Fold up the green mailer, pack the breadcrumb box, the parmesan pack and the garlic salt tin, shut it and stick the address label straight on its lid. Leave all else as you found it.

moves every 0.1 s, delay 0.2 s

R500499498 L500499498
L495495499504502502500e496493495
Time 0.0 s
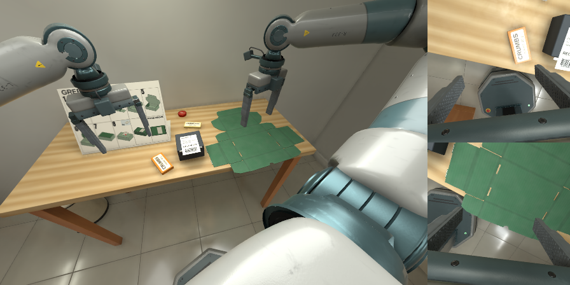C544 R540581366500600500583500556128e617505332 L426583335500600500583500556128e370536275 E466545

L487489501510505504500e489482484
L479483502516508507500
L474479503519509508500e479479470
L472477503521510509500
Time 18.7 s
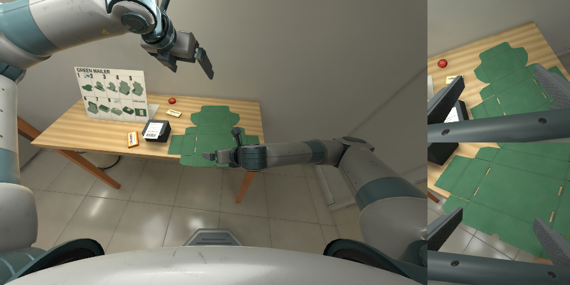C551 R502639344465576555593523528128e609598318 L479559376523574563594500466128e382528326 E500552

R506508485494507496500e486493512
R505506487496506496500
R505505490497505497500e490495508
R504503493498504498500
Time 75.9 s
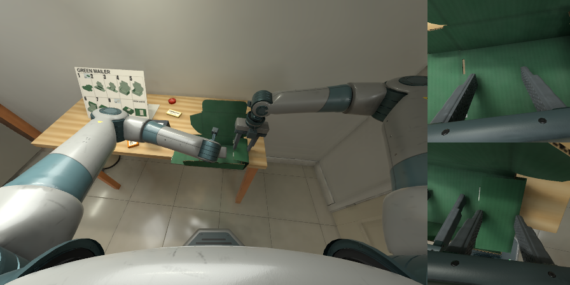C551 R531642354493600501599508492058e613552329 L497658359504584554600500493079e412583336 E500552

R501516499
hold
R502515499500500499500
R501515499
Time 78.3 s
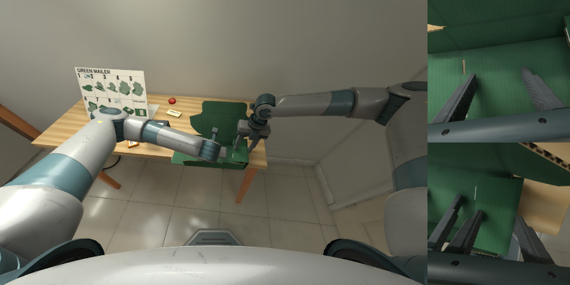C551 R532644353486599501599514492059e619555325 L496658359504584554600500493079e412583336 E500552

R496501500e496498503
R496501500
hold
hold
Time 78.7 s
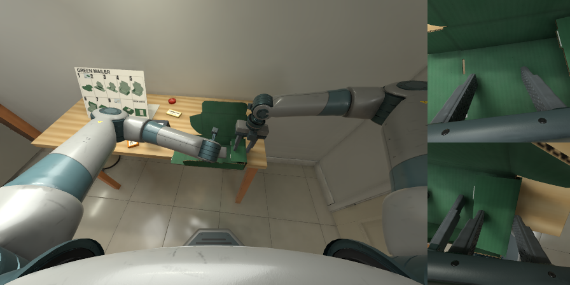C551 R531645353486599501599514492052e617555327 L496658359504584554600500493079e412583336 E500552

hold
hold
R498501500500500498496
R498503500500500497494
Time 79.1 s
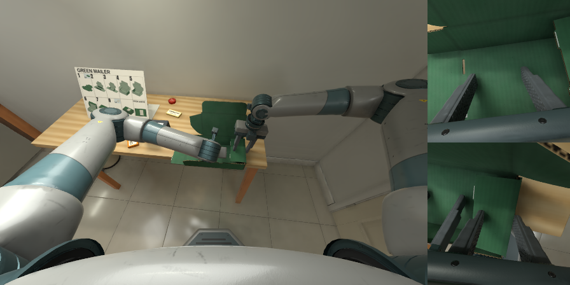C551 R530645354486599501599514492053e617554327 L496658359504584554600500493079e412583336 E500552

R499506500500500495500
R499509500500500494496
R500511500499500494500
R500512500499500494494
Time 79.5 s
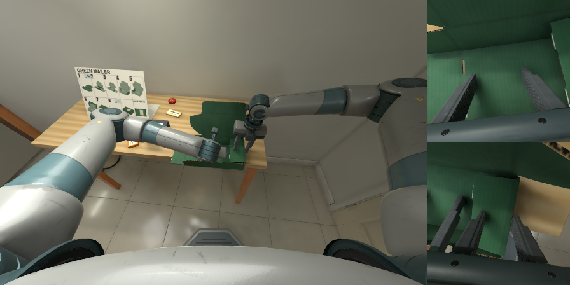C551 R530645354490599501599510492045e615554328 L496658359504584554600500493079e412583336 E500552

R500513500499500495500
R500513500500500496492
R501513500500500497500
R500513500500500498500
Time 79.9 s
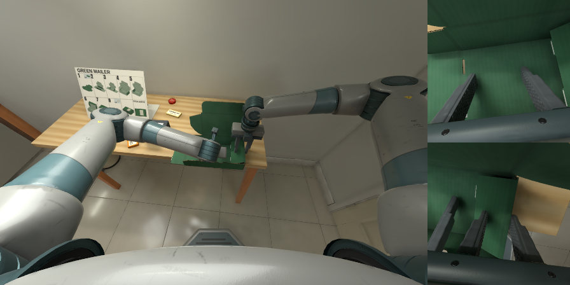C551 R531648354497600500600503492036e611554331 L496658359504584554600500493079e412583336 E500552

hold
R499508499
hold
hold
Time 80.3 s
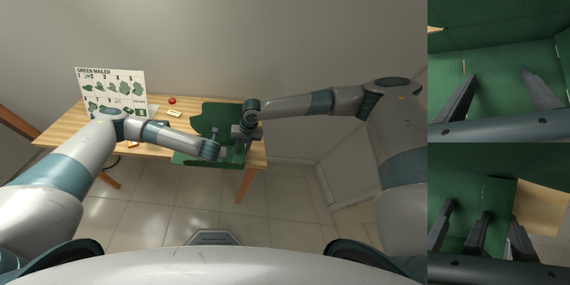C551 R532651354500600500600500492034e609556332 L496658359504584554600500493079e412583336 E500552

hold
R500504499500500500494
R502506499500500500490
R502507499500500500490
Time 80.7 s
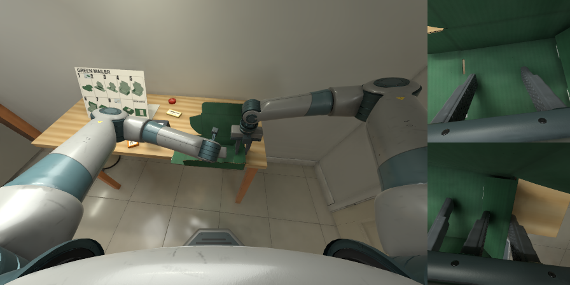C551 R532651354500600500600500492030e609556331 L496658359504584554600500493079e412583336 E500552

R502508499500500501490
R501508499
R502509499499500501490
R504510499499500500490
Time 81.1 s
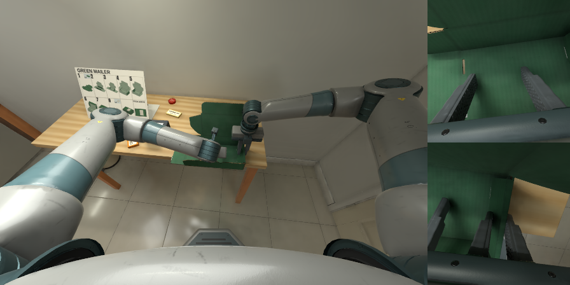C551 R533652354500600501600500492021e610556331 L496658359504584554600500493079e412583336 E500552

R504511498499500500490
R505512498
hold
hold
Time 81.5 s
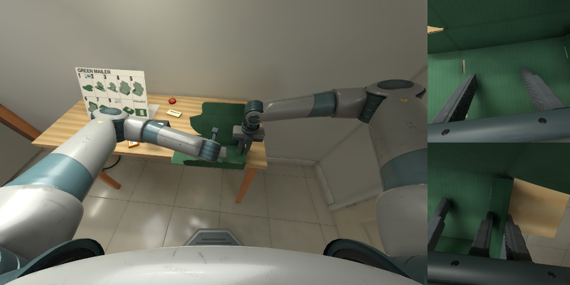C551 R534652354498600501600502492020e612557331 L497659360504584554600500493079e412583336 E500552

R504512499
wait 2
R504509499
R503506499
R503503499
R503501499
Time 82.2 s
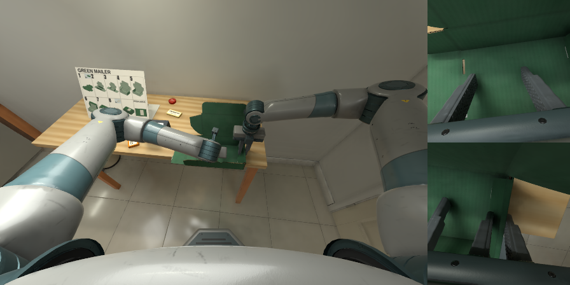C551 R534652354498600501600502492020e612557330 L497658360504584554600500493079e412583336 E500552

R503500499
R503499499
R503498499
hold
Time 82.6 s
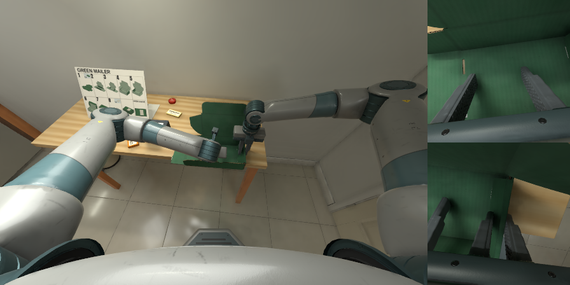C551 R534652354498600501600502492019e612557330 L497658359504584554600500493079e412583336 E500552

R503497499
hold
R504496499
hold
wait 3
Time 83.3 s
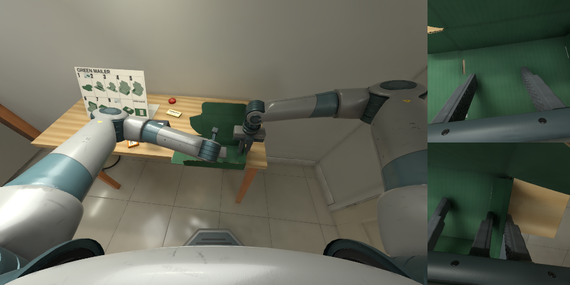C551 R534651353498600500600502492019e612557329 L497658359504584553600500492079e412583335 E500552

R501499499500499498515
R498500499
R495502500e489498506
R494504500
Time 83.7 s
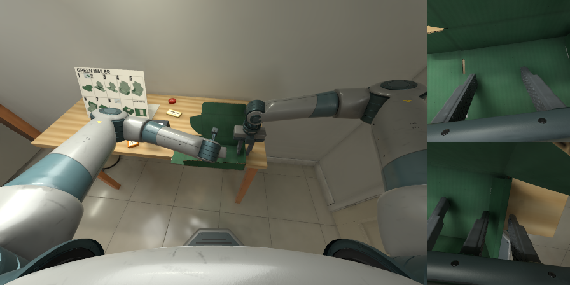C551 R534651353498600501600502492034e612556329 L497658359504584553600500492079e412583336 E500552

R495504501499500499500 L499509499499500500500
R496504500
R497506500
R498509500
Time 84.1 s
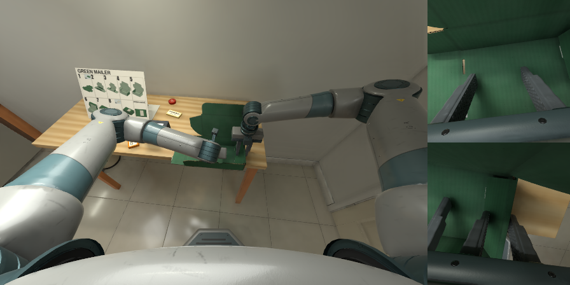C551 R533653353500600500600500492034e609557331 L497659359504584554600500492079e412584336 E500552

R499512500
R499513500
R499514499
R500512500500500500492
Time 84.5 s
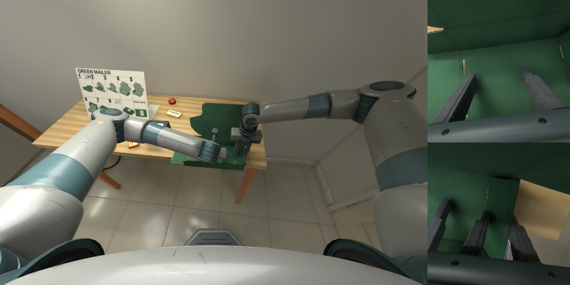C551 R532656354500600500600500492034e609558332 L497660359504584554600500492079e412584336 E500552

R501509500
R502506500500500500487
R502505500
R504505500500500500490
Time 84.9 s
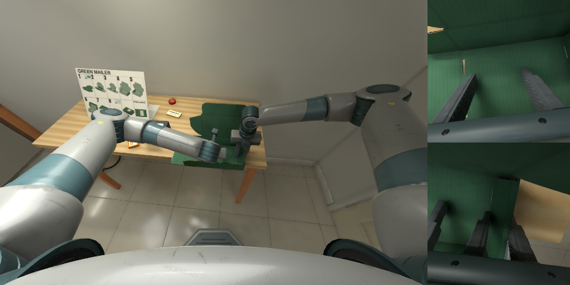C551 R533658354500600500600500492028e608560332 L496660359504584554600500492079e412584336 E500552

R505505500500500499490
R506505499500500499490
R506505499500500498490
R505505499500500498490
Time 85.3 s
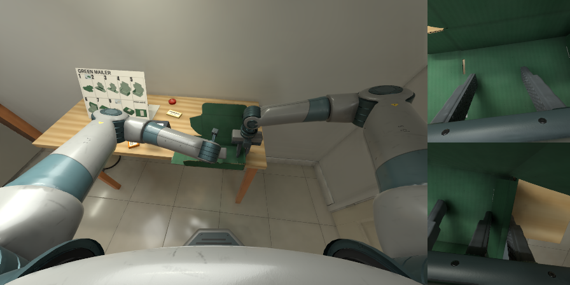C551 R533658354498600500600502492024e610561331 L497660359504584554600500492079e412584336 E500552

R505506499500500497490
R505505499500500497490
hold
hold
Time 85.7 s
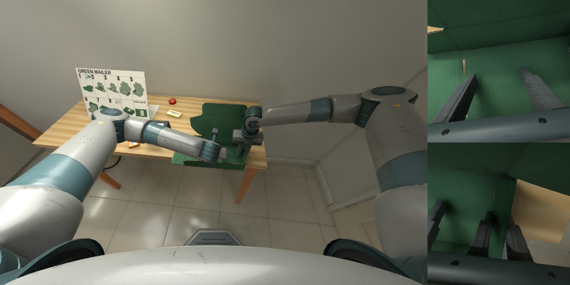C551 R534658354497600500600503492022e611561330 L497660359504584554600500492079e413584336 E500552

hold
hold
hold
hold
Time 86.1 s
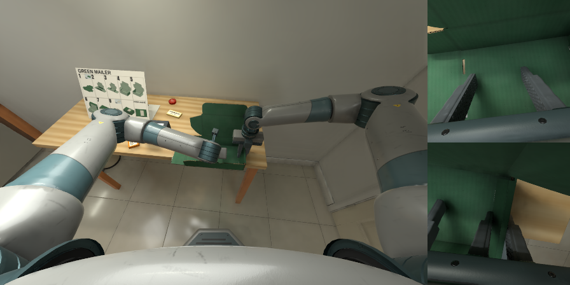C551 R534658354497600500600503492021e611561330 L497659359504584554600500492079e413584336 E500552

hold
hold
R504505499500500497490
hold
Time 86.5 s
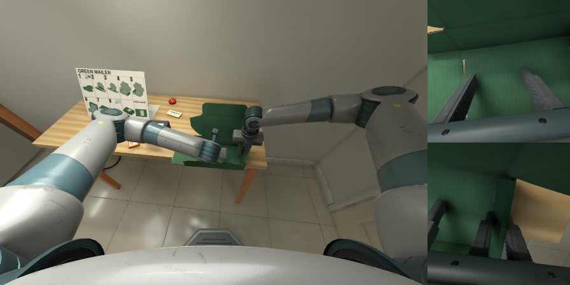C551 R534658354497600500600503492020e611561330 L497659359504584554600500492079e413584336 E500552

R504504499
R504502499
R504501499
R503499499
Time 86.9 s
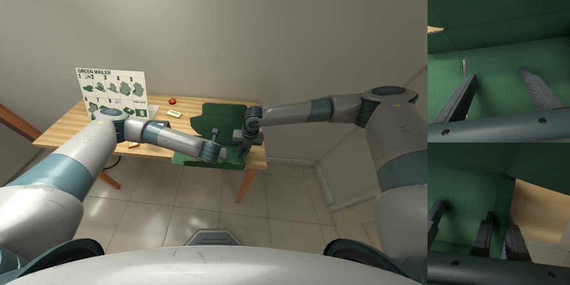C551 R534658354498600500600502492019e611561330 L497659359504584554600500492079e412584336 E500552

R503498499
R503498499500500498491
R502498499500500499492
R501497499500499498493
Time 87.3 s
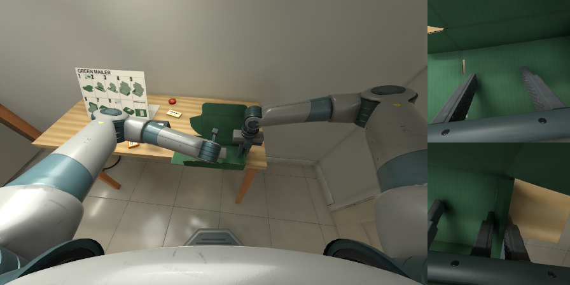C551 R534658353499600500600501492016e611560330 L497659359504584554600500492079e412584335 E500552

R501497499500499498494
R500496500500499499495
R500496500500500499495
hold
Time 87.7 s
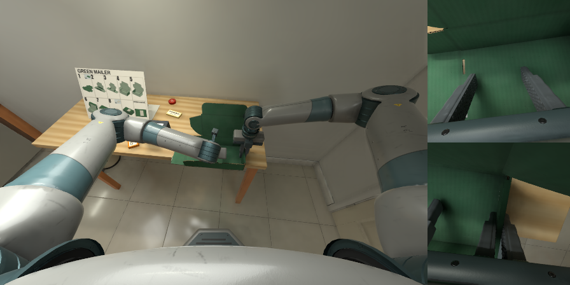C551 R535658353499600500600501492009e611560330 L496659359504584554600500492079e412584335 E500552

hold
R499497500
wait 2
R499499500
R499500500
R499501499
R499502499500500500527
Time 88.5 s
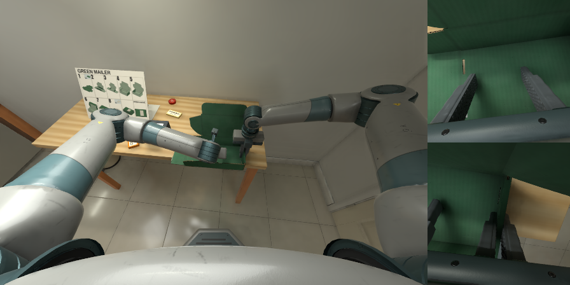C551 R535658353500600500600500492009e611560330 L496659359504584554600500492079e412584335 E500552

hold
hold
hold
hold
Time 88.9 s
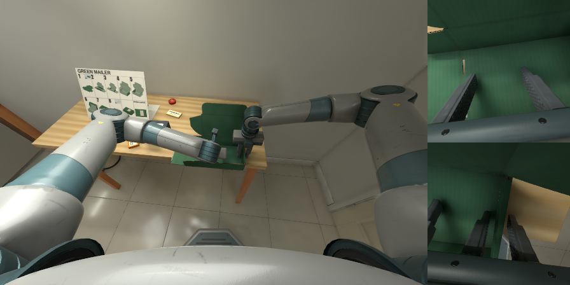C551 R535658353500600500600500492036e611561330 L497660359504584554600500492079e412584335 E500552

hold
R500499500
hold
R499497500
R498490500
R497481500
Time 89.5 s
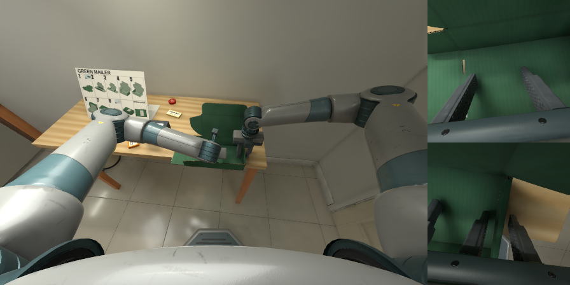C551 R535658353500600500600500492036e611561330 L497659359504584554600500492079e412584335 E500552

R496475500
R496473500
R497480500
hold
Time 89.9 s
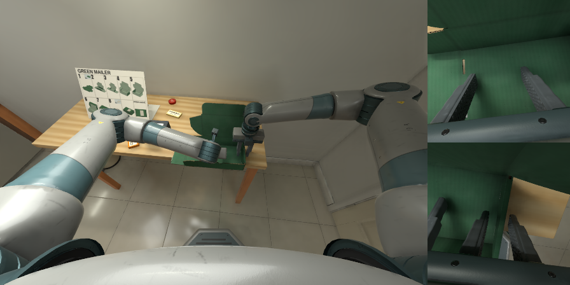C551 R534653353500600500600500492036e611558330 L497659359504584554600500492079e412584335 E500552

hold
hold
hold
R500490499501500500500 L497496495497502498460
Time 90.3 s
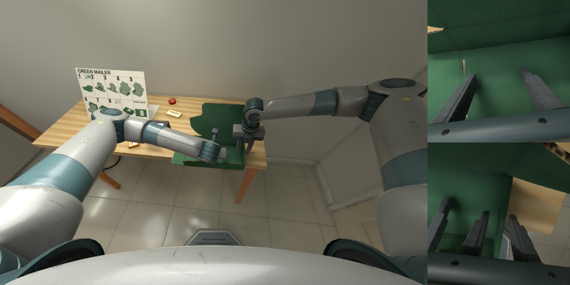C551 R534649353500600500600500492036e611556330 L497659359504584554600500492079e412584335 E500552

R500482499503500500500e502487499 L492485492496503495460
R500474498504500500500 L478480493493506491460
R499472497505500500500 L463478497492507488460
R495478498506500499500 L450484500490508486461
R491485500507500499500 L445488503489508485500
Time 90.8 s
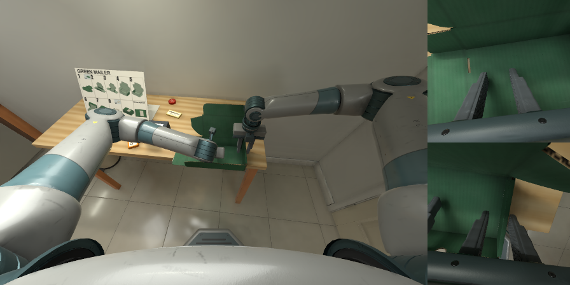C551 R534646352500600503600500492036e612553329 L493657357510586550599495489025e400581332 E500552

R488492502508500499500 L448491507489507484500e418474460
R487495503508500499540e489498507 L453494510488507485500
R484498503510500499540 L457497511487506485500
R480499505512500499530 L459496513487506485500
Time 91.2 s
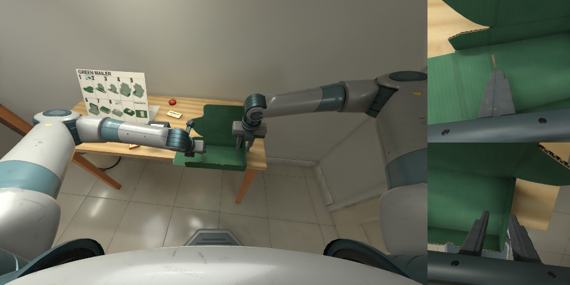C551 R532641353501600509600500492036e612551330 L479654358525588540597480483000e380576323 E500552

R477501504514500499500 L458496514487505485500
R474502505515500499500 L459497516487505485500
R474501505515500499500 L466497524487504485500
R475503505515500499500 L475499532486503486500
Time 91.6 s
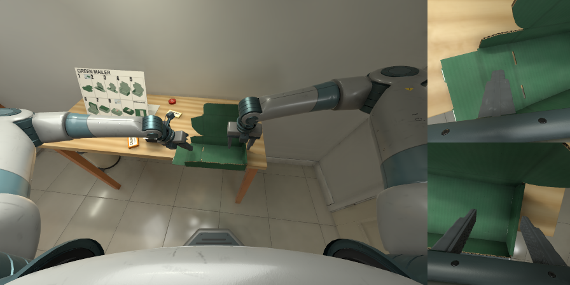C551 R527640354502598520600500492080e607550332 L466653361541588525591463481000e364566313 E500552

R482509503513500499500e476512510 L483499538486502486500
R490516502511500499500 L491500540485502486500
R497522501510500500500 L504501541483502486500
R500525499509500500500 L518503539483501486500
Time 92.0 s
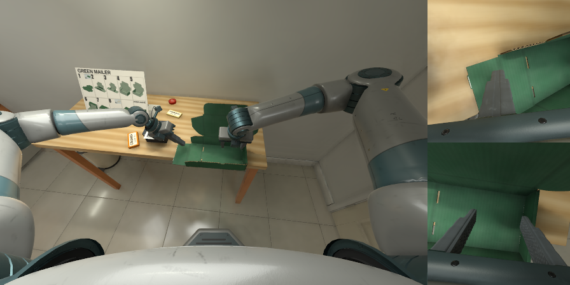C551 R519642356503593537600500492080e597554337 L456653372556583508583446485000e363567310 E500552

R501526499509499500500 L531503527486501488500
R501526499508500500500e492524501 L536502514490500491500
R501526499508500499500 L537501502494500493500e526516516
R500525498508500499500 L534500497496499495500
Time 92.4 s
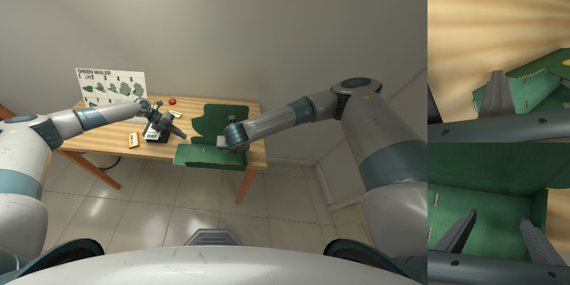C551 R518650356504589545600500492080e595562337 L460654383567574494574433495000e375577318 E500552

R500520498 L525498497
R501517499 L515499498
R501514499502500500500
R501512500
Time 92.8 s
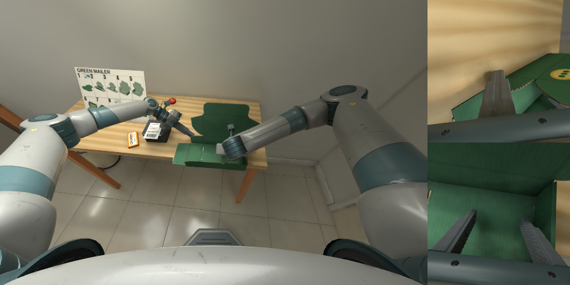C551 R518655356504586552600500492080e592566337 L469653383571570491570429498000e378578321 E500552

R501511499
R501510499
R501509499
hold
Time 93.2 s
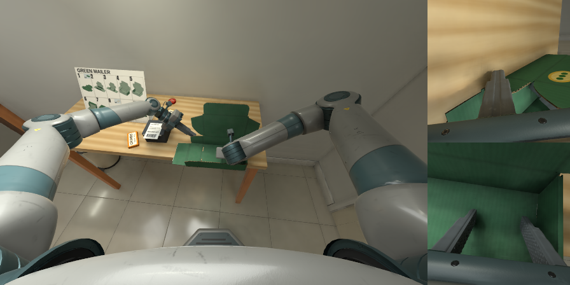C551 R518659357504584553600500492080e592570337 L471653383571570491570428499000e379578321 E500552

hold
hold
hold
hold
hold
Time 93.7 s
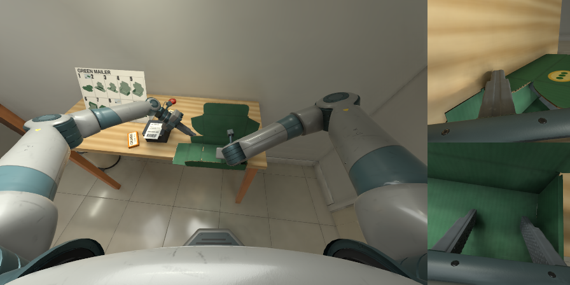C551 R518659357504584554600500492080e592570337 L471654384571570491570428498000e379579322 E500552

L501499500
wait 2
L502500492500500499500
L502500485500500498500
L501500479502500498500
L500499478504500498500
L500500477507500499500
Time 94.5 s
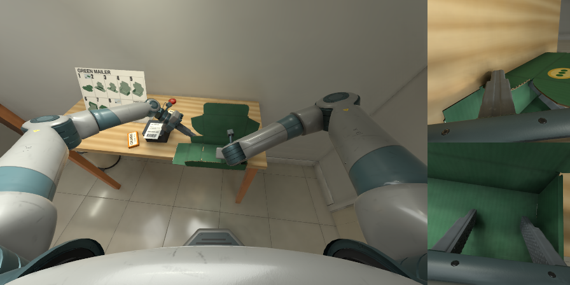C551 R518659357504584554600500492080e592570337 L471654381572569491569428499000e378579321 E500552

L502500476510500499500
L505500475513500499500
L510500475514501499500
L516500477514501498500e487497489
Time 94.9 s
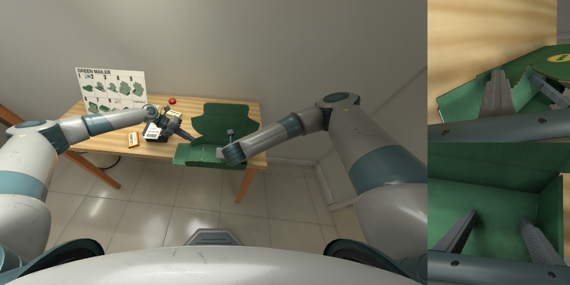C551 R518659357504584554600500492080e592570337 L472654374573569498568427492000e370579315 E500552

L521499480513501498500
L523499484512500498500
L522498489511500499500
L520498493509500499500
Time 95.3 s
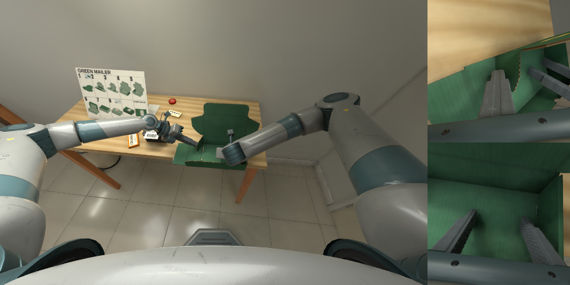C551 R518659357504584554600500492080e592570337 L477654367574567508567428481000e366578312 E500552

L518498496508501499500
L517499498506501499500
L516499500
L512499500503500500500
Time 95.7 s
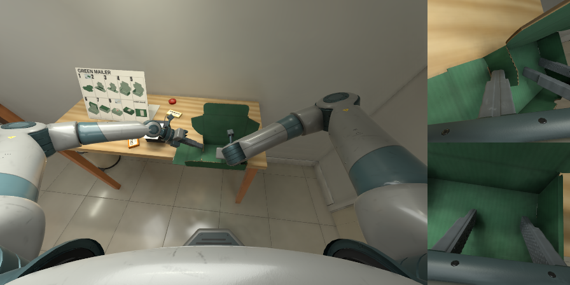C551 R518659357504584554600500492080e592570337 L482654366574565514566430474000e367577313 E500552

L505499499
L487497497500500501500
L470495494498500502500
L459494492498499503500
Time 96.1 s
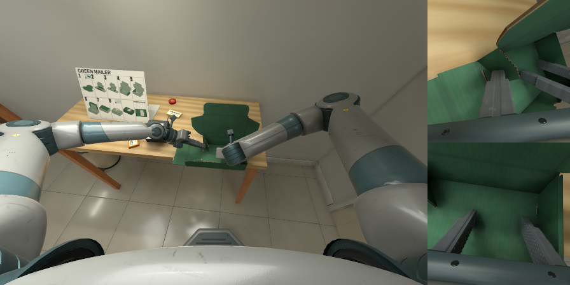C551 R518659357504584554600500492080e592570337 L485654366574565515566431472000e368577314 E500552

L458495489498499503500e474489477
L460495486498499503500
L463495484498499503500
L464496478498499503500
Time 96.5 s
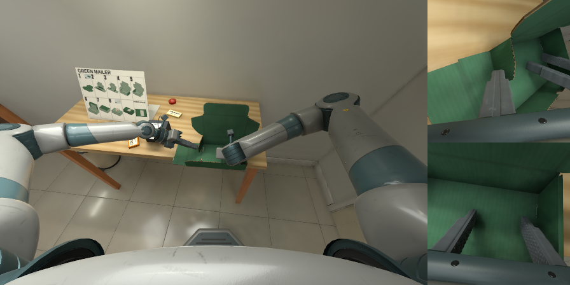C551 R518659357504584554600500492080e592570337 L473652363573567515568432474000e362575308 E500552

L464498472499499503500
L464500467499499504500
L466501461
L474502450499500503500e476488465
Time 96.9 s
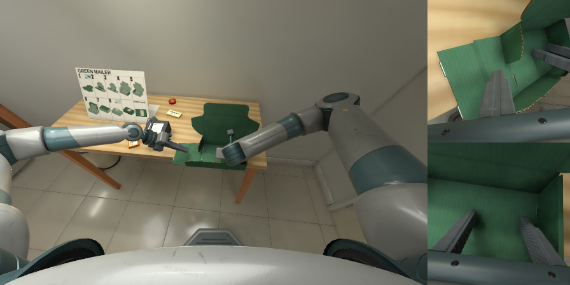C551 R518659357504584554600500492080e592570337 L462651357570570515571434476000e354571300 E500552

L485503440
L504504444
L521505457
L538505475
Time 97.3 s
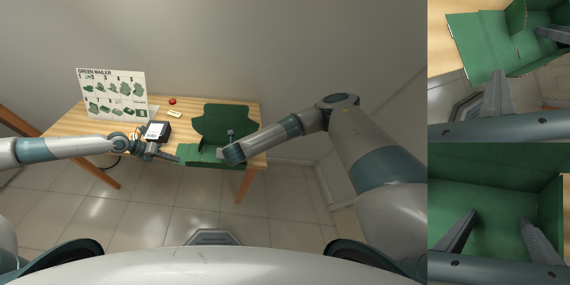C551 R518660357504584554600500492080e592571337 L454653342568572515573436477000e346568289 E500552

L546503489
L537501496
L523500498
hold
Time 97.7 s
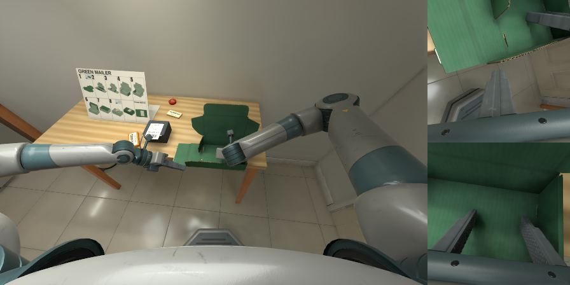C551 R518660357504584554600500492080e592571337 L465655333568572514573436477000e349573292 E500552

hold
hold
hold
hold
hold
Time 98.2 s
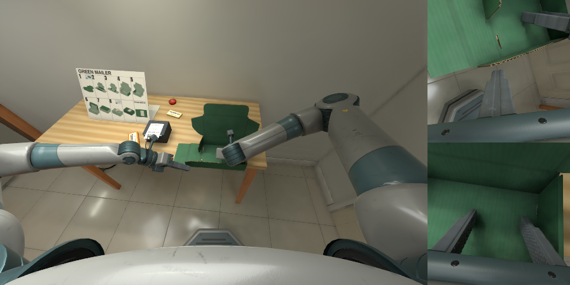C551 R518660357504584554600500492080e592571337 L467654333568572514573436477000e350574293 E500552

L501500500
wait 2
L503500508
L504500515e507496514
L504500522
L504500525
L505500525
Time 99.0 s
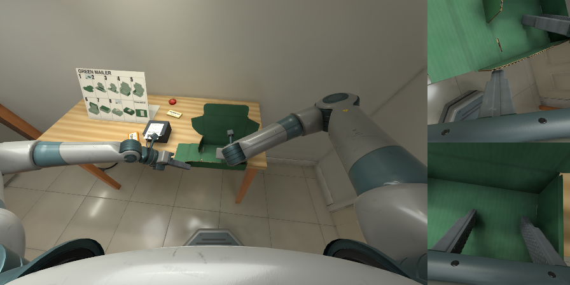C551 R518660357504584554600500492080e592570337 L468654336568572514573436477000e350573294 E500552

L508499525
L512499523
L516499522
L521499518
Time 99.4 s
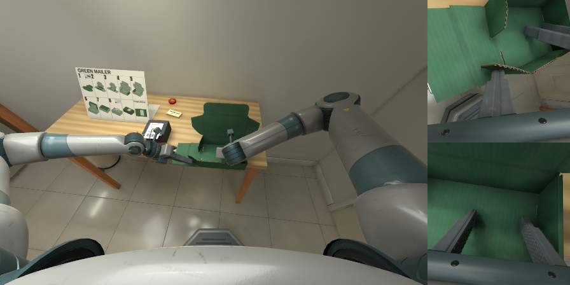C551 R518659357504584554600500492080e592570338 L470654343568572514573436477000e353571299 E500552

L523500514
L523500509
L520500505
L518500503
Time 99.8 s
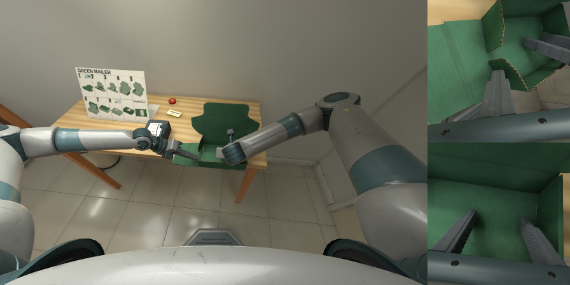C551 R518659357504584554600500492080e592570337 L475654349568572514573436477000e358572305 E500552

L516500501
L515500499e510503509
L513500498
L510500498
